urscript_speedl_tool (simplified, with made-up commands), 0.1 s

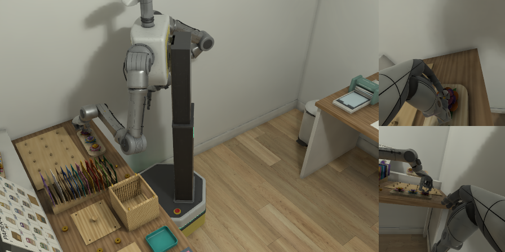R -312 1291 1864, -34 78 -52, -88 -47 -12, 104, tips 9 -10 133, 25 112 135, 6 113 135, -11 113 131. L -611 1318 1645, 7 99 16, 90 1 -44, 9, tips 17 -32 122, 18 -68 123, 7 -47 74, -11 -44 66. Base. Camera 1349, 0 62 79, 100 0 0

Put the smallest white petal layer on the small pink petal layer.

right: speedl(in_tool([0.000, 0.000, 0.000, 0.00, 0.00, 0.00]), a=5)
right: rq_move(0)
right: set_thumb([0.000, 0.000, 0.000])
right: set_index([0.000, 0.000, 0.000])
right: set_middle([0.000, 0.000, 0.000])
right: set_ring([0.000, 0.000, 0.000])
left: speedl(in_tool([0.000, 0.000, 0.000, 0.00, 0.00, 0.00]), a=5)
left: rq_move(236)
left: set_thumb([0.001, 0.009, 0.004])
left: set_index([0.002, -0.018, 0.014])
left: set_middle([0.000, 0.000, 0.000])
left: set_ring([0.000, 0.000, 0.000])
set_base([0.000, 0.000, 0.00])
